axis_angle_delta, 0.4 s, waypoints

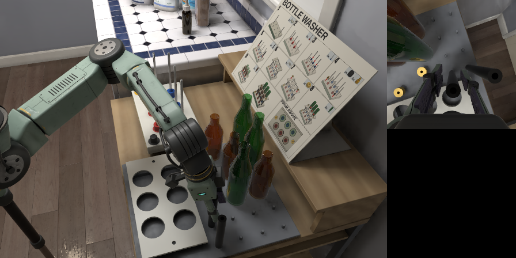R 699 -174 892, 28 -10 -96, -33 -94 1, 40. Base. Camera 527 -566 1582, 20 68 -70, 96 -27 1

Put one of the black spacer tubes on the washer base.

position: 0.1 0.0 -0.2; rotation: -0.58 -0.79 0.20 0.2
base: 0.0 0.0 0.0
